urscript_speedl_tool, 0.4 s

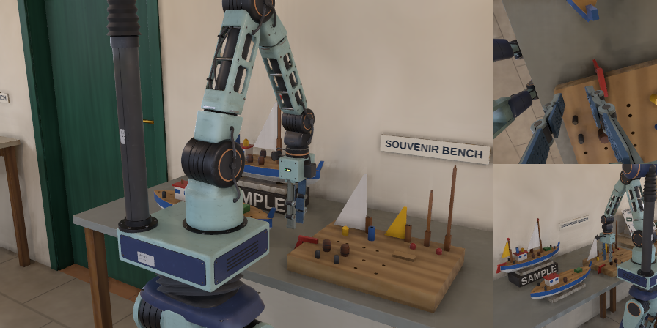R 132 518 1319, -1 100 0, 57 0 82, 39. Base. Camera 609, 0 26 97, 100 1 0

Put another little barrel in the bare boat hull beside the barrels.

speedl(in_tool([-0.226, 0.040, 0.028, 0.00, 0.00, 0.00]), a=5)
rq_move(183)
set_base([0.000, 0.000, 0.000])
